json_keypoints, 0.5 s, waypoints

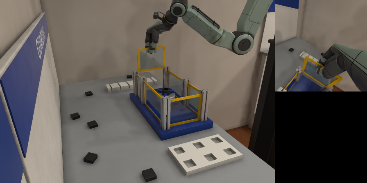R 588 -192 272, 24 -2 -97, 19 -98 7, 0, tips 20 45 149, 27 64 150, 5 62 150, -16 61 145. Base. Camera 900 873 532, -20 -89 -41, -97 23 -4
{"arm": {"points": [559.0, -189.4, 388.1, 586.5, -182.0, 271.1, 590.3, -201.6, 272.5], "thumb": [19.6, 45.0, 148.5], "index": [26.8, 63.9, 150.1], "middle": [4.8, 62.4, 150.3], "ring": [-15.9, 60.7, 145.3]}, "base": [0.0, 0.0, 0.000]}

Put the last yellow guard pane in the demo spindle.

{"arm": {"points": [558.8, -188.8, 309.0, 587.1, -182.7, 192.1, 590.9, -202.2, 193.7], "thumb": [19.2, 57.0, 144.5], "index": [26.3, 56.5, 147.7], "middle": [5.5, 58.5, 148.1], "ring": [-16.4, 59.7, 144.8]}, "base": [-0.2, 0.0, 0.000]}
